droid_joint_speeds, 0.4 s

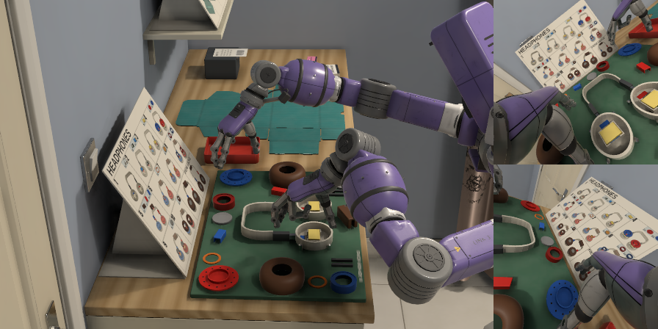R joints 126 28 -70 40 93 -74 -29, 714 -213 77, 0 0 -100, 77 64 0, 96, tips 16 -12 123, 24 105 124, 7 106 126, -10 40 66. L joints 119 40 -64 113 63 -97 60, 539 105 91, 0 0 -100, -100 8 0, 96, tips 15 12 123, 24 -104 125, 6 -107 125, -10 -40 66. Torso joints 357. Base. Camera 537 1467 988, 8 -87 -48, -100 -8 -3

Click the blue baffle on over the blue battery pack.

[-0.03, 0.01, 0.00, 0.04, -0.01, 0.02, 0.02, 0.00, 0.000, 0.000, 0.000, 0.000, 0.000, 0.000, 0.000, 0.000, 0.000, 0.000, 0.000, 0.000, -0.04, 0.05, 0.03, -0.26, 0.03, 0.20, -0.40, 0.00, 0.000, 0.000, 0.000, 0.000, 0.000, 0.000, 0.000, 0.000, 0.000, 0.000, 0.000, 0.000, 0.000, 0.000, 0.000, 0.000]
